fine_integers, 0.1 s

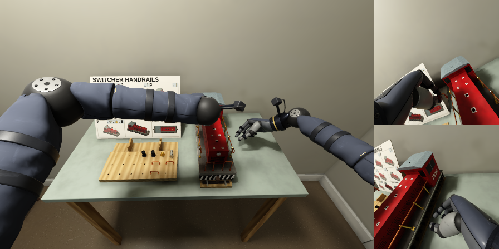R 614 -240 887, -30 75 -59, 95 14 -29, 4, tips 15 32 125, 16 60 125, 6 43 74, -10 40 66, -21 39 59. L 626 -56 1006, 39 1 -92, -91 -12 -39, 0, tips 15 -39 125, 16 -53 126, 6 -44 67, -10 -41 59, -21 -41 54. Base. Camera 135 -2 1374, 76 -2 -65, -2 -100 0
61446,-24000,88736,-15795,-15906,-4527,439,1537,3245,12485,1580,6035,12544,649,4332,7421,-959,3976,6644,-2098,3939,5937,62608,-5618,100573,-21263,18769,-4286,0,1479,-3947,12476,1632,-5296,12603,636,-4388,6657,-1032,-4123,5892,-2144,-4071,5363,0,0,0

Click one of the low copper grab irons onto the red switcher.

61473,-24004,88765,-15794,-15905,-4532,437,1546,3225,12411,1533,6000,12534,644,4353,7367,-963,3975,6651,-2082,3941,5945,65588,-8115,100758,-21268,18739,-4457,0,1575,-4703,12256,1731,-4523,12391,633,-4388,6646,-1054,-4147,5879,-2097,-4067,5345,2,4,-2
